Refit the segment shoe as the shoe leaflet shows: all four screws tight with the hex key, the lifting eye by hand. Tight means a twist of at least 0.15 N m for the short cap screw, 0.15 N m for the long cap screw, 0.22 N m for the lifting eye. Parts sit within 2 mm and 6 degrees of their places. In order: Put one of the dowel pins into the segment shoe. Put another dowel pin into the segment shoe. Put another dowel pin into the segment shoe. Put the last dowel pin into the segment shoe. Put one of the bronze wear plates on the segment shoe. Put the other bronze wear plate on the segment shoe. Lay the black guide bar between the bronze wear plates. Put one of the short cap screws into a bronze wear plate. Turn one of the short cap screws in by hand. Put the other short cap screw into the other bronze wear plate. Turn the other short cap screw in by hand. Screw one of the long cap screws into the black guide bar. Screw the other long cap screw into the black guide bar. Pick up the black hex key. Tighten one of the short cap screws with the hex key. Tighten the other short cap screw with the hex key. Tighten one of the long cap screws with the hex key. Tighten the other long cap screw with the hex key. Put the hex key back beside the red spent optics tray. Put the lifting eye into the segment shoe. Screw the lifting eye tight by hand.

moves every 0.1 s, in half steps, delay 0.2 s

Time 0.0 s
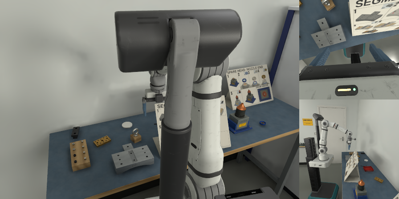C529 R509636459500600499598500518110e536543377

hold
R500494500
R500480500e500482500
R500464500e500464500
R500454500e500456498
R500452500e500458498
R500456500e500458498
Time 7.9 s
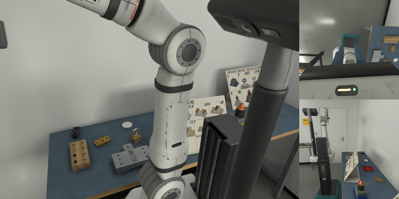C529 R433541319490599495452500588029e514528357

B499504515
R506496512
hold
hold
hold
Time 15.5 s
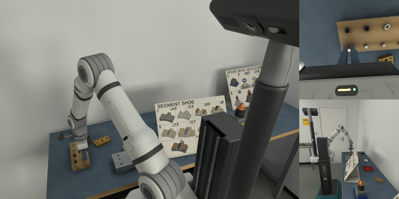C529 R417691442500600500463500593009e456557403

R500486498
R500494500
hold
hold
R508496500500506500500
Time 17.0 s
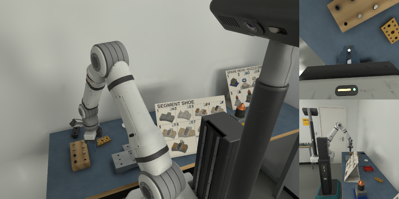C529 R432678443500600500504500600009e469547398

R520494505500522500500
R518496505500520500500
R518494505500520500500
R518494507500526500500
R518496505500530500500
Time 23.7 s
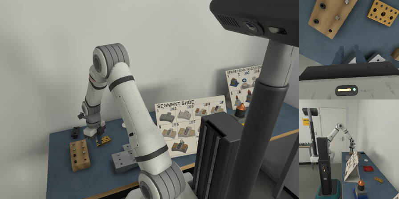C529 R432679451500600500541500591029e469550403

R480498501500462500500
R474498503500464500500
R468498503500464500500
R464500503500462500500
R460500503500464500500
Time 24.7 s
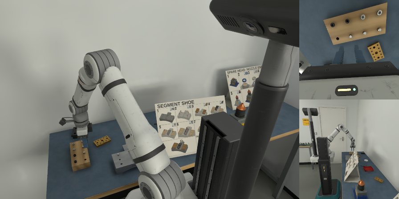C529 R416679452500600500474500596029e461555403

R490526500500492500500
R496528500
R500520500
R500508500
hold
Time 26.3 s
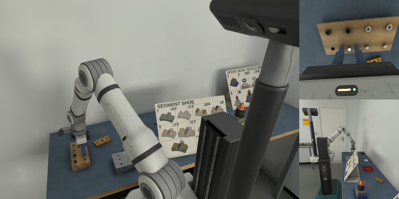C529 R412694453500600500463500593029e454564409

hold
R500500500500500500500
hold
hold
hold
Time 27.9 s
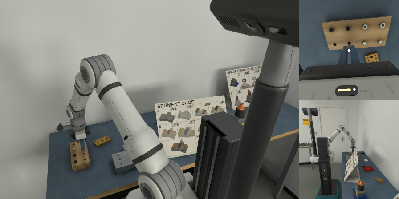C529 R413686453500600500463500593009e457560406

R508496496500506500500
R518490493500512500500
R528484489500520500500
R539482483500526500500
R547480482500530500500
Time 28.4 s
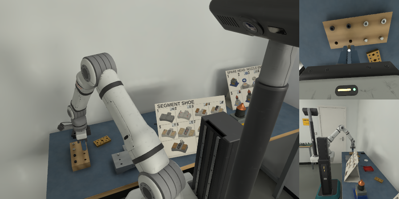C529 R415684452500600500468500595009e458558405

R553478480498534500500
R553476480498538500500
R549478480500538500500
R543482484500536498500
R537484485498532498500
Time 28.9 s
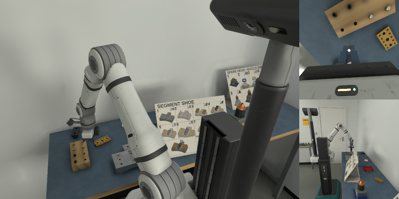C529 R428679446499600500500500600009e466550401

R528488489498528500500
R522492493500524500500
R520494493500522500500
R520492493500524500500
R526490489500530500500
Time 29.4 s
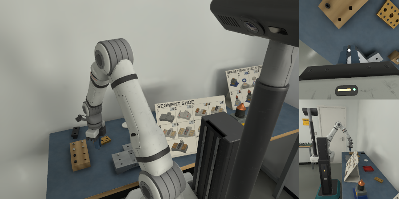C529 R436675443500600500527500596009e472545397

R530490487500534500500
R533492485500536500500
R535494483500538500500
R535496483500538500500
R537498481498538500500
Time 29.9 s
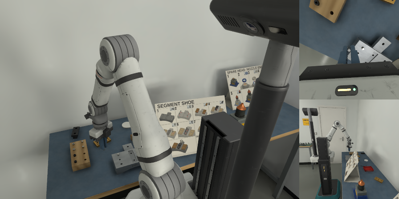C529 R443673440500600500551500586009e477541394

R539502481498538500500
R543506482500538498500
R545512484500536498500
R545516486500534500500
R542518488500530500500
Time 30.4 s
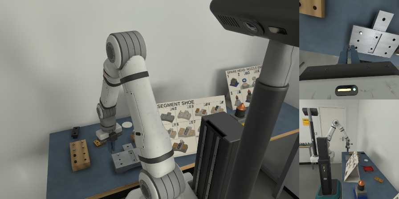C529 R453673435500600500579500562009e483538390

R534518489500526500500
R524526491500518500500
R518536495500512500500
R510536498500506500500
R502528498
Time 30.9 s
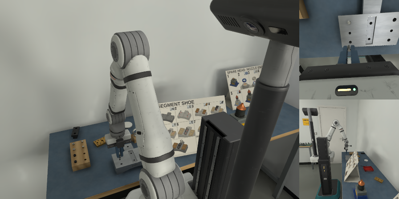C529 R463679432500600500592500540009e485539392

R500514500
R500504500
R500500500
hold
hold
R500504500
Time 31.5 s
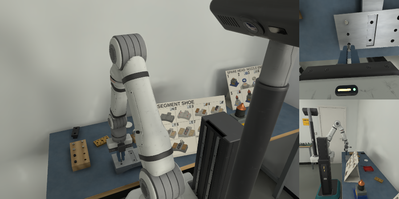C529 R465685431500600500593500537009e483541397

R500510500
R498512500
R498510500
R500510500
R500510500
R500510500
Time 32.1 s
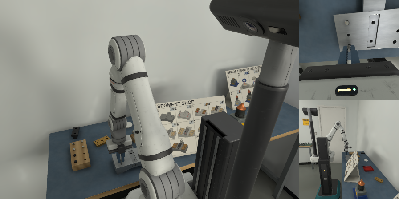C529 R464687431500600500593500537009e482543399

R500510500
R500510500
R500510500
R500510500
R500508500
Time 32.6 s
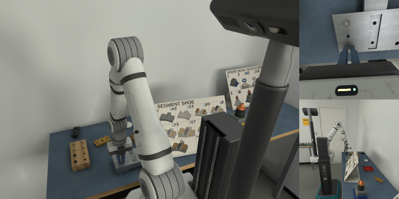C529 R464690431500600500593500537009e481544401

hold
hold
R500500500500502500516
hold
R500500500500500500500
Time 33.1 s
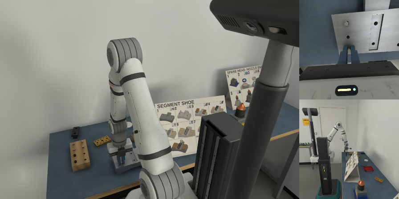C529 R464692431500600500593500537009e480546403

hold
hold
R500488500
R500474500500500500504
R494466504500496500500
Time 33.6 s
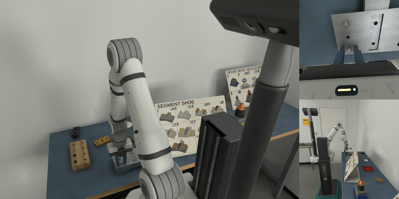C529 R464692431500600500593500537025e480546403

R486466509500492500500
R475472517500488500500
R465480523500486500500
R453482532500480500500
R443482538500474500500
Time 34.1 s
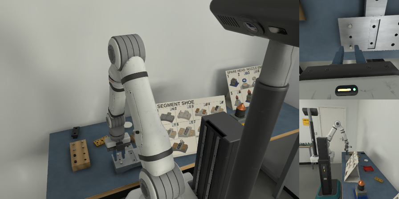C529 R462685433500600500592500540029e482542397

R437484540500468500500
R435486538500466500500
R437488534500466500500
R443492530500466500500
R453494526502464500500
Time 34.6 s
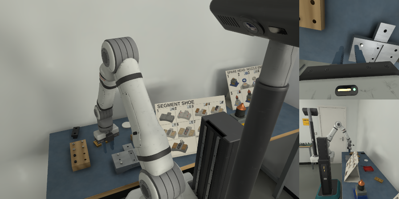C529 R446679443500600500577500563029e476545399

R465496519500464500500
R473496515500464502500
R478498513500464502500
R478498511502464500500
R478498511502464500500
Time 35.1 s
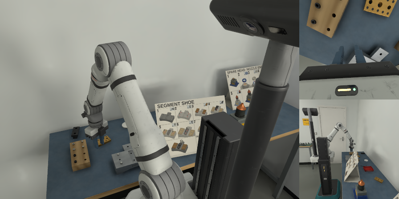C529 R435678450500600500552500585029e471548401

R480496511500464500500
R480498511500464500500
R476498511500464500500
R472498513500462500500
R465500519500462500500
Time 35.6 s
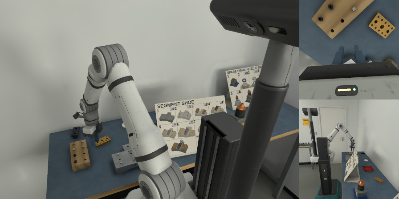C529 R429677453500600500520500598029e468551403

R459504523500464500500
R453504524500466500500
R447506526500466500500
R451506524500470500500
R457506520502476500500
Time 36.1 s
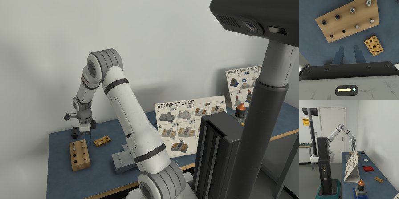C529 R420678458500600500489500599029e463556406

R467512517502482502500
R478522511500486502500
R488528508500492500500
R494528502
R498518500
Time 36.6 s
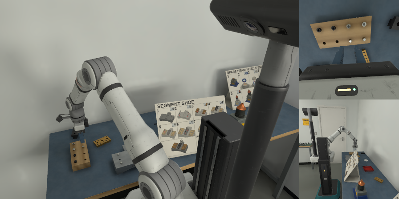C529 R408681464500600500465500594029e456563410

R500508500
hold
hold
R500510500500498500500
R502520500
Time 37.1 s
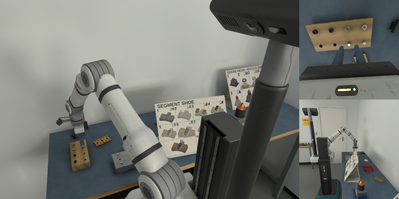C529 R408685464500600500464500593029e455566411

R502530500
R502532500
R500526500
R500518500
R500510500
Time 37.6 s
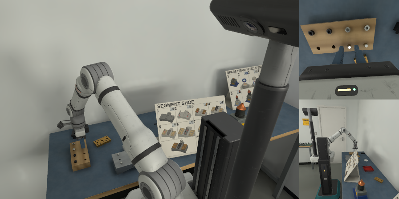C529 R408690464500600500463500593029e453569413

hold
hold
R500498500500500500472
hold
hold
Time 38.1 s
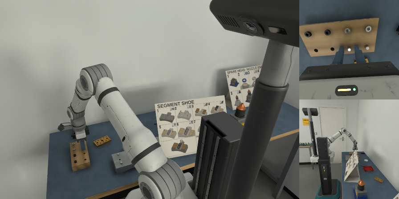C529 R408694464500600500463500593029e453570414

hold
hold
hold
R500498500
R500490500
R500480500
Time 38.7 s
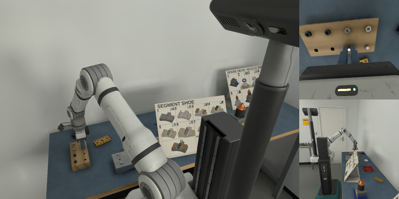C529 R408694464500600500463500593009e453570414

R500470500
R500466500
R500472500
R500482500
R500490500
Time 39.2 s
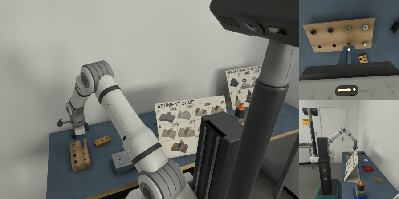C529 R408687464500600500463500593009e454567412

hold
hold
hold
R510496500500504500500
R524492501500512500500
R538486503500520500500
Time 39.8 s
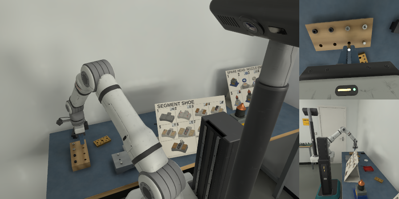C529 R408685464500600500463500593009e455566411

R546482506500524500500
R558476506500530500500
R566474506500534500500
R566476506500536500500
R560478506498538500500
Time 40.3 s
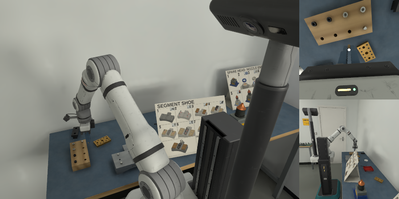C529 R417682465500600500478500598009e461560410

R552482506498538500500
R546486504500538498500
R536490503500538498500
R528494503500538500500
R526498503500536500500
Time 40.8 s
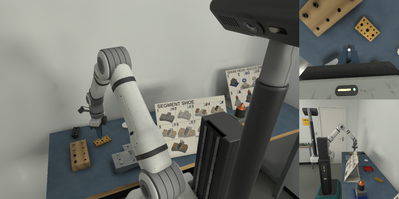C529 R434676466500600500517500599009e471553409

R524498501500536500500
R522496501500538500500
R522496503500538500500
R522498503500538500500
R522498503500538500500
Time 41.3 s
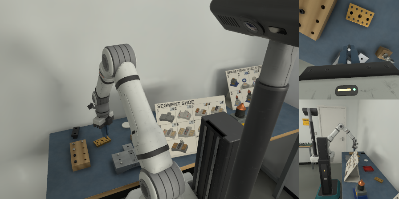C529 R441675467500600500550500587009e475551409

R522498501500536500500
R522498501500536500500
R522498503500538500500
R524498503500538500500
R522498501500538500500
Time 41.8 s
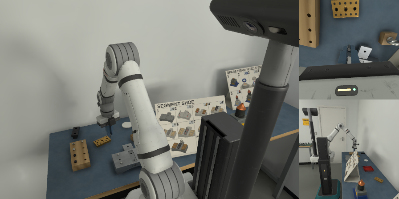C529 R447675467500600500577500564009e478550409

R520496501500538500500
R518496501500538500500
R518498501500536500500
R514498501500536500500
R512496500500538500500
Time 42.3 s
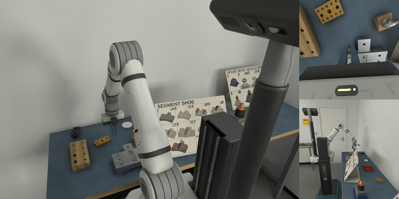C529 R452674467500600500593500535009e481549408

R510496498500538500500
R508496498500538500500
R508496498500538500500
R508496498500536502500
R508496498500536502500
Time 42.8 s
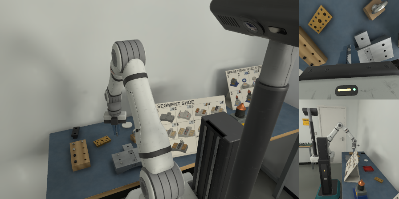C529 R456673467500600500600500501009e482548408

R506498498500538500500
R506498498500538500500
R506496496500538500500
R510496496500538500500
R514498497500536500500
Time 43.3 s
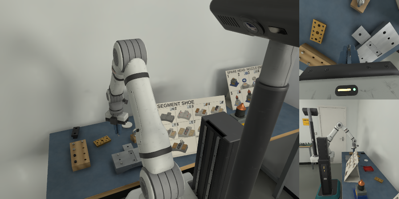C529 R458672467500600500593500462009e484547407

R522500497500536500500
R534504493500538500500
R550508488500538500500
R563512484500538500500
R577514481500536500500
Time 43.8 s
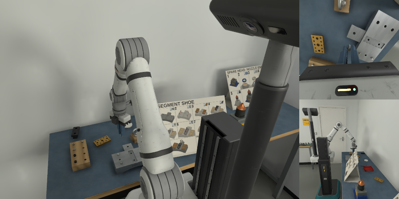C529 R462672466500600501576500435009e486546406

R583516479500536500500
R577518481500532500500
R565518484500526500500
R548526490498518498500
R534534493498512498500
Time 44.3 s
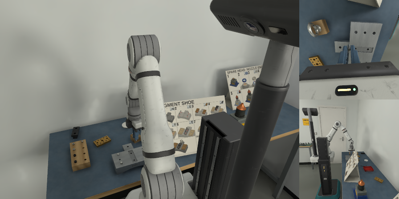C529 R483676460499600501547501412009e495543405

R518536497500508500500
R506528498
R500514498
hold
hold
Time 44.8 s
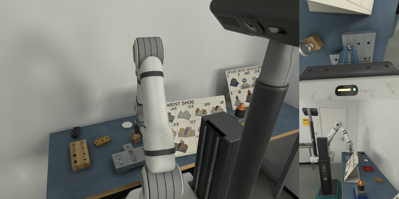C529 R491684459500600500537500407009e498546410

hold
R496508502
R494516502
R496512502500500498500
R498504500
hold
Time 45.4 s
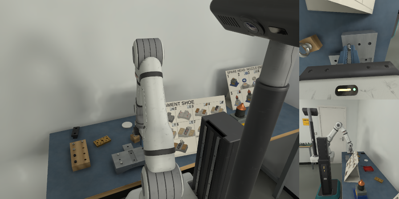C529 R490687459500600500537500407009e498548412

hold
hold
R502504500
R502508498500500502500
R500510500
R500510500
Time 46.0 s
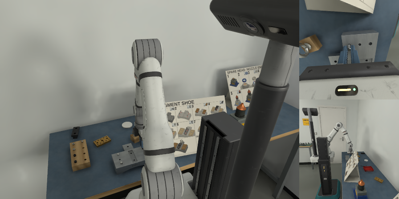C529 R490688459501600500537500407009e497548413

R500512500
R502510500
R502510500
R500510500
hold
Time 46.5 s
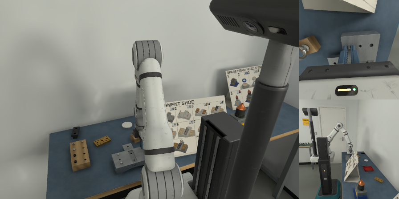C529 R490690459500600500537500407009e497550415

R500500500
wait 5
R500500500500500500516
hold
hold
hold
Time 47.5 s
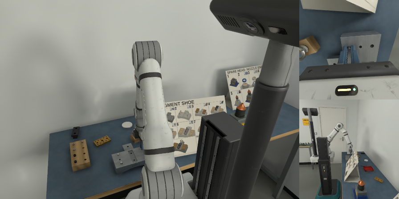C529 R490691459500600500537500407009e497550415

hold
hold
hold
R500488500
R500472500500500500504
R498466498500498500500
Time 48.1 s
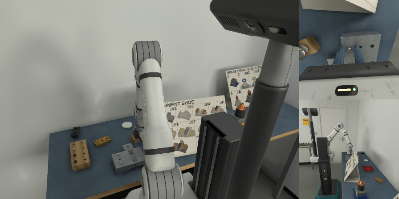C529 R490691459500600500537500407025e497550415

R494470498500494500500
R488478502500488500500
R482484501500482500500
R476486501500476500500
R470484501500472500500
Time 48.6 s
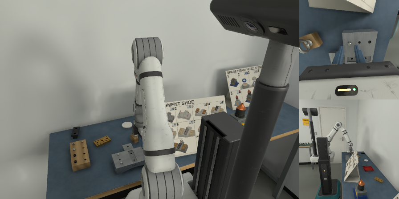C529 R488684459500600500542500409029e497546410

R466484501500468500500
R468484503500464500500
R470488503500462500500
R474492503500464500500
R476496503500464500500
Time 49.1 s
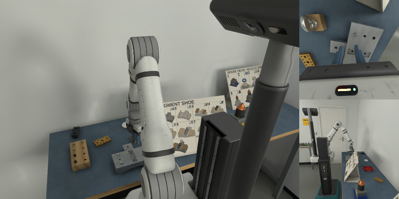C529 R481680459500600500565500424029e494545407

R480500503500462500500
R480500503500462500500
R480500503500464500500
R480500503500464498500
R480500503500464498500
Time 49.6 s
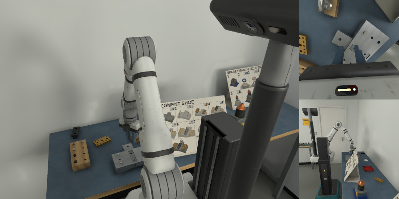C529 R474679460500600500587500451029e491545407

R480500503500464500500
R482500503500464500500
R482500503500462500500
R480500503500462500500
R480500503500464500500
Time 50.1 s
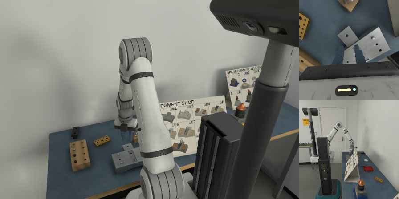C529 R469679461500600500599500484029e488546408

R480500503500464500500
R480500505500464500500
R480500505500464500500
R480500503500464500500
R480500503500462500500
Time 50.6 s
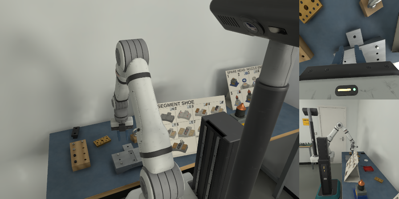C529 R464679462500600500599500515029e485547408

R480498503500462500500
R480498503500464500500
R478500503500464500500
R472500505500464500500
R466500509500464500500
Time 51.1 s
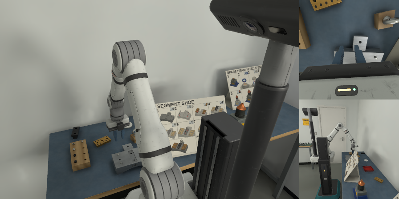C529 R458679463500600500586500551029e482549409

R460500509500464500500
R452498510500462500500
R444498512500462500500
R438498512500464500500
R438498512500464500500
